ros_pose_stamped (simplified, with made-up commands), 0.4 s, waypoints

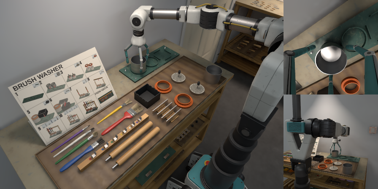R 709 -25 55, 0 0 -100, -88 -47 0, 122, tips 0 -67 199, 58 34 200, -58 34 200. Base. Camera -28 704 851, 48 -50 -72, -71 -71 2
pose: {position: {x: 0.7087, y: -0.0246, z: 0.0551}, orientation: {x: -0.858, y: 0.514, z: 0.001, w: 0.000}}
gripper: {position: 0.1216}
thumb: {thumb_x: 0.0000, thumb_y: -0.0674, thumb_z: 0.1991}
index: {index_x: 0.0582, index_y: 0.0337, index_z: 0.1997}
middle: {middle_x: -0.0578, middle_y: 0.0338, middle_z: 0.1997}
base: {forward: 0.0000, left: 0.0000, turn_left: 0.000}

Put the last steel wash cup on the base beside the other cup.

pose: {position: {x: 0.7088, y: -0.0269, z: 0.0947}, orientation: {x: -0.858, y: 0.514, z: 0.001, w: 0.000}}
gripper: {position: 0.1224}
thumb: {thumb_x: 0.0000, thumb_y: -0.0677, thumb_z: 0.1991}
index: {index_x: 0.0586, index_y: 0.0342, index_z: 0.1996}
middle: {middle_x: -0.0580, middle_y: 0.0341, middle_z: 0.1997}
